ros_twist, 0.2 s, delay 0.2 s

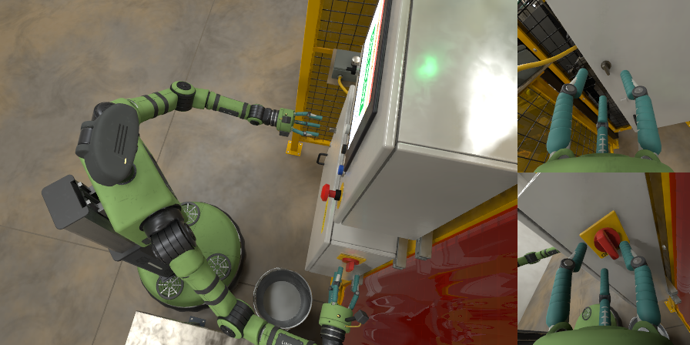R 423 -521 1056, 75 65 -12, 66 -75 0, 56. L 687 -41 928, 71 -70 0, -70 -71 -1, 56. Camera 182 -509 2163, 17 32 -93, 85 -53 -3

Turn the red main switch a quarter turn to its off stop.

right_twist: {linear: {x: 0.011, y: 0.006, z: -0.002}, angular: {x: 0.00, y: 0.00, z: 0.01}}
right_gripper: {position: 0.016}
left_twist: {linear: {x: 0.000, y: 0.000, z: 0.000}, angular: {x: 0.00, y: 0.00, z: 0.00}}
left_gripper: {position: 0.056}
